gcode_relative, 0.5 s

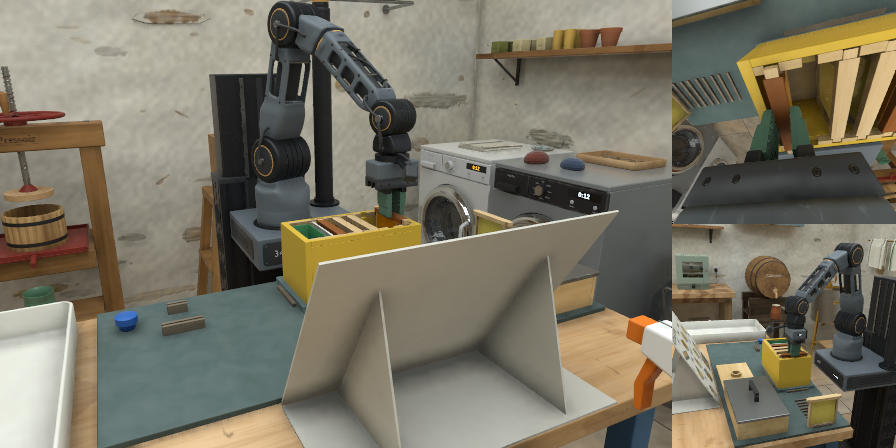R 390 127 167, 0 0 -100, 0 -100 0, 17. Base. Camera 1263 -392 441, -87 39 -29, 41 91 -1

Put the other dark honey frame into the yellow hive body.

G91 G1 X-0.2 Y0.4 Z-5.6 A0.0 B0.0 C0.0 S0.0
